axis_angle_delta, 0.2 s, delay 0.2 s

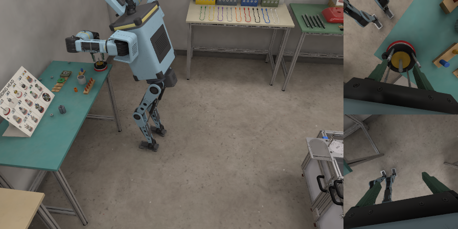R 330 -332 992, -1 1 -100, 0 -100 -1, 110. L 418 36 908, 2 -1 -100, 77 64 0, 68. Base. Camera -827 1626 2107, 25 -67 -70, -94 -34 -2

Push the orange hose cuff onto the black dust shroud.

right position: 0.0 0.0 0.0
left position: 0.2 3.7 6.4; rotation: 0.06 0.05 -1.00 5.2
